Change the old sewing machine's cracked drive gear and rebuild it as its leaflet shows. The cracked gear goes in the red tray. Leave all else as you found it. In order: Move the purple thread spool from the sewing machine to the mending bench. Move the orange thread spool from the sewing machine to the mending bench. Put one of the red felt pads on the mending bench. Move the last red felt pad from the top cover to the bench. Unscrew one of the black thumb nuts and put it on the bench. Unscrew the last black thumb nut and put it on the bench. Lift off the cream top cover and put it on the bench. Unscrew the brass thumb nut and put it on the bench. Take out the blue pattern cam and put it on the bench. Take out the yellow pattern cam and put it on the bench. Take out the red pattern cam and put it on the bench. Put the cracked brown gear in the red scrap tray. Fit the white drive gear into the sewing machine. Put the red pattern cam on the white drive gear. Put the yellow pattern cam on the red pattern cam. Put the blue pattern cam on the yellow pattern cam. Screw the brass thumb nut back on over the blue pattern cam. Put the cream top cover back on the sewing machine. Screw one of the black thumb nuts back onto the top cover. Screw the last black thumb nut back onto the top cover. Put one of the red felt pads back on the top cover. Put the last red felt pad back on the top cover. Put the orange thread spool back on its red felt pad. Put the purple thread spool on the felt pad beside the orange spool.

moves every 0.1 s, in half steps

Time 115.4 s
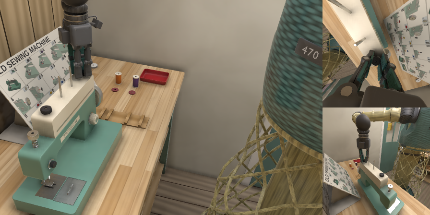C535 R449606442500600500438500578022e514523540

R503492499500468500500
hold
hold
R500496500
R500498500500500500514
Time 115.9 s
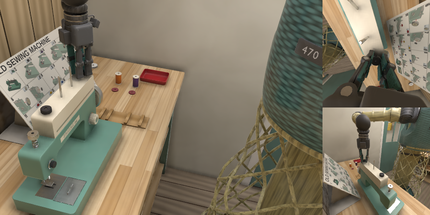C535 R449606442500600500432500573022e514522540

R500498500500500500513
hold
hold
R501500498500506500500
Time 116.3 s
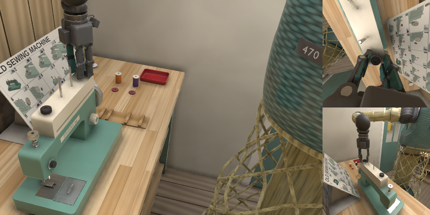C535 R449606442500600500432500573035e514522540

R503498499500542500500
R503498499500580500500
R501500498500594500500
R501500498500596500500
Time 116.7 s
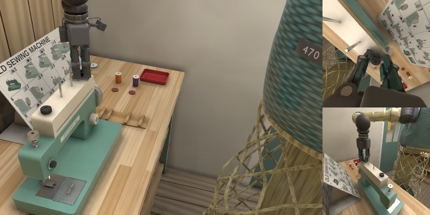C535 R449606442500600500476500597035e514523540

R501498498500598500500
R503498499500598500500
R502498501500598500500
R500500500500598500500
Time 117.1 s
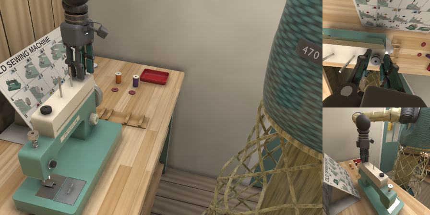C535 R449605442500600500548500588035e515523540

R499500497500598500500e494492498
R499500497500598500500
R501500498500598500500
R501496498500598500500
